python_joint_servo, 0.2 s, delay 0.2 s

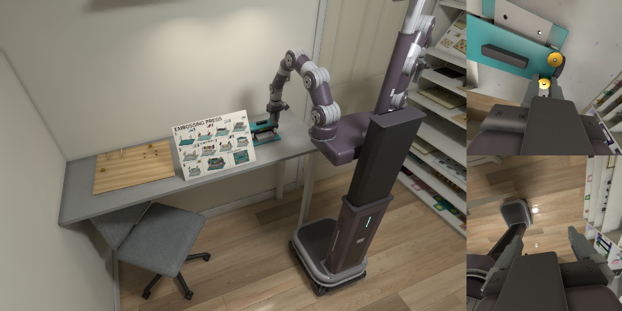R joints 59 1 19 107 0 53 -59, 230 -470 328, 0 0 -100, 0 -100 0, 94. L joints 6 36 26 89 0 29 4, 468 231 117, 0 0 -100, 18 -98 0, 23. Torso joints 906. Base. Camera -843 915 1094, 73 -22 -65, -34 -94 -5
right.servo_j([1.029, 0.010, 0.337, 1.863, -0.003, 0.927, -1.028])
right.gripper.move(0.094)
left.servo_j([0.105, 0.625, 0.458, 1.560, 0.008, 0.499, 0.069])
left.gripper.move(0.023)
torso.move(0.906)
base.move(0.000, 0.000, 0.000)

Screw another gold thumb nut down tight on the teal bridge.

right.servo_j([1.030, 0.010, 0.337, 1.864, -0.003, 0.927, -1.030])
left.servo_j([0.103, 0.620, 0.463, 1.560, 0.004, 0.501, -0.564])
left.gripper.move(0.020)
